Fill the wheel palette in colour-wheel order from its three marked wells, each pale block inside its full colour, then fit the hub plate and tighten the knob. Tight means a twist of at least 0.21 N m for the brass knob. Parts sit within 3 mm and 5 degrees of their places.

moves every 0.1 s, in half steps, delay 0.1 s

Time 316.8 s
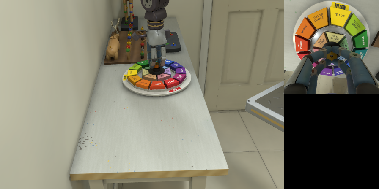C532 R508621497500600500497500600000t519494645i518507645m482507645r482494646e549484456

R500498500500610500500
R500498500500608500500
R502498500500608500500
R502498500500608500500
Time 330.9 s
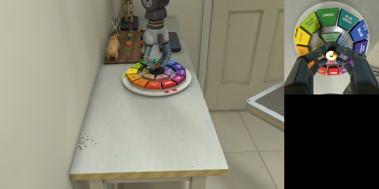C532 R508621497500600500586500551024t519480647i518520646m482520647r482480646e549484456

R500500500500392500500
R500500500500392500500
R500500500500392500500
R500500498500392500500
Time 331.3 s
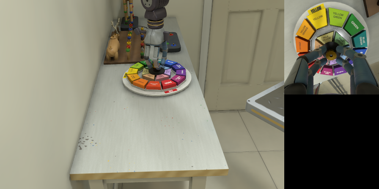C532 R508621497500600500526500597024t519480647i518520646m482520647r482480646e549484456

R500500500500392500500
R498500500500392500500
R498500500500392500500
R500502500500392500500
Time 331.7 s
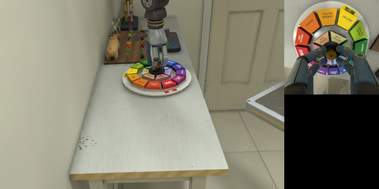C532 R508621497500600500451500587024t519480647i518520646m482520647r482480646e549484456

R500500500500392500500
R500500500500392500500
R500500500500392500500
R500500500500392500500
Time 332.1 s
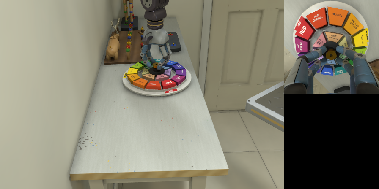C532 R508621497500600500404500528024t519480647i518520646m482520647r482480646e549484456

R500500500500392500500
R500500500500392500500
R500500500500392500500
R500500500500392500500
